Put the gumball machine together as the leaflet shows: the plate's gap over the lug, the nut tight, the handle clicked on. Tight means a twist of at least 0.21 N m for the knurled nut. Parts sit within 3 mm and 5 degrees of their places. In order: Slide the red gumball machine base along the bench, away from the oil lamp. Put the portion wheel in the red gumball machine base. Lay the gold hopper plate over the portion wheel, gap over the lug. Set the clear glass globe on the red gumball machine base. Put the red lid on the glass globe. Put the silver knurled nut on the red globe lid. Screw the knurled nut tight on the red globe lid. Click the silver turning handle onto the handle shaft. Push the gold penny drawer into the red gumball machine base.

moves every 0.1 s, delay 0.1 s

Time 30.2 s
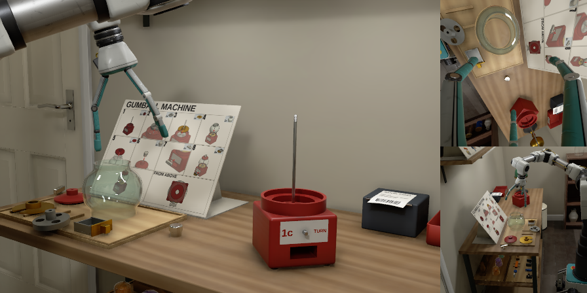C509 R455535532528596509594471517175t500404700i584549700m416548700e475465445

B498518501
hold
hold
hold
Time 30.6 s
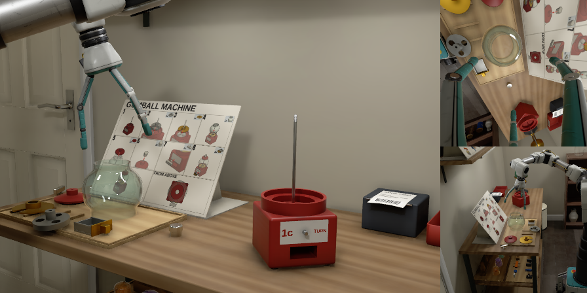C509 R447535537528596509594471517175t500404700i584549700m416548700e468465450

hold
hold
hold
hold
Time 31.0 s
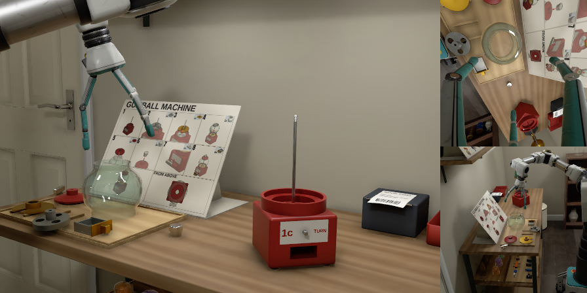C509 R449535535527596509594472517175t500404700i584549700m416548700e468465450

hold
hold
hold
R493500499500501501500t500503500i497498500m503499500
R486502497501503502500t500509500i492495500m508496500
